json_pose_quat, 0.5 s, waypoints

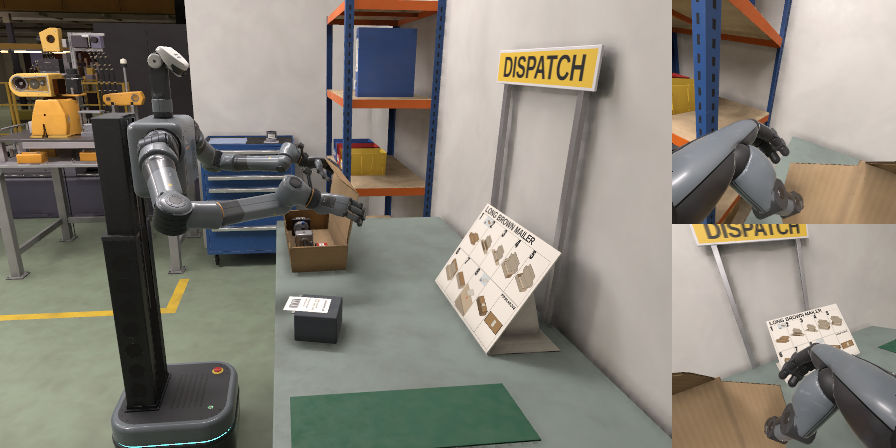R 662 -267 1071, 55 55 -63, 78 -62 13, 54, tips 17 12 123, 27 83 125, 6 82 125, -16 82 121. L 666 306 1066, 55 -55 -63, -78 -61 -14, 52, tips 17 -12 124, 27 -81 124, 6 -81 125, -16 -81 121. Base. Camera 442 -1712 1522, 11 94 -31, 99 -11 1
{"right": {"position": [0.662, -0.267, 1.071], "rotation": [0.130, -0.801, -0.418, -0.410], "gripper": 0.054, "thumb": [0.017, 0.012, 0.123], "index": [0.027, 0.083, 0.125], "middle": [0.006, 0.082, 0.125], "ring": [-0.016, 0.082, 0.121]}, "left": {"position": [0.666, 0.306, 1.066], "rotation": [0.130, 0.799, -0.420, 0.411], "gripper": 0.052, "thumb": [0.017, -0.012, 0.124], "index": [0.027, -0.081, 0.124], "middle": [0.006, -0.081, 0.125], "ring": [-0.016, -0.081, 0.121]}, "base": [0.000, 0.000, 0.000]}

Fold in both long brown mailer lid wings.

{"right": {"position": [0.664, -0.250, 1.071], "rotation": [0.130, -0.800, -0.418, -0.410], "gripper": 0.052, "thumb": [0.017, 0.013, 0.123], "index": [0.027, 0.081, 0.125], "middle": [0.006, 0.081, 0.125]}, "left": {"position": [0.665, 0.289, 1.066], "rotation": [0.130, 0.798, -0.420, 0.412], "thumb": [0.017, -0.013, 0.124], "middle": [0.006, -0.081, 0.124]}}
